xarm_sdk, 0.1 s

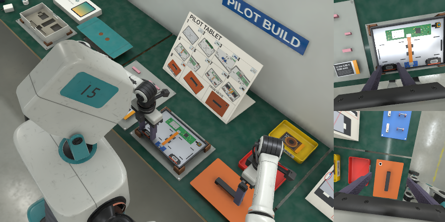R 502 -301 165, 0 0 -100, -99 -12 0, 128. L 396 151 41, 1 0 -100, 12 -99 0, 54. Base. Camera -70 -549 1313, 37 47 -80, 80 -60 3
right.set_servo_cartesian([501.6, -301.0, 165.4, 179.9, -0.1, -83.3])
right.set_gripper_position(850)
left.set_servo_cartesian([396.1, 150.6, 41.0, -180.0, -0.6, 6.7])
left.set_gripper_position(359)
base.move(0.0, 0.0, 0.0)

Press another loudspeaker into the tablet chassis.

right.set_servo_cartesian([501.8, -300.8, 165.3, 179.9, -0.3, -83.2])
left.set_servo_cartesian([396.1, 150.6, 41.0, -180.0, -0.7, 6.7])
left.set_gripper_position(424)
base.move(0.0, 0.1, 0.0)
